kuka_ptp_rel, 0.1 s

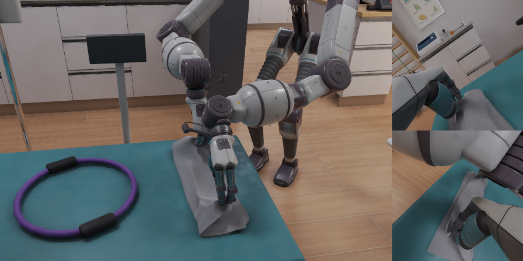R joints 84 22 -63 83 50 -79 6, 749 -1 72, -27 -27 -92, 65 65 -38, 0, tips 22 43 154, 33 62 155, 6 60 154. L joints 77 14 -46 63 -21 -78 84, 965 219 73, 26 27 -93, -65 -66 -38, 0, tips 23 -49 152, 29 -70 155, 6 -67 154. Torso joints 303. Camera 1599 565 688, -72 -50 -49, -58 82 1

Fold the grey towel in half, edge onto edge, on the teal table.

R: PTP_REL {A1 0.15, A2 -0.53, A3 -0.46, A4 -0.71, A5 0.42, A6 -0.63, A7 -0.89}
L: PTP_REL {A1 -0.94, A2 0.46, A3 -0.28, A4 0.86, A5 -1.66, A6 -0.99, A7 1.27}
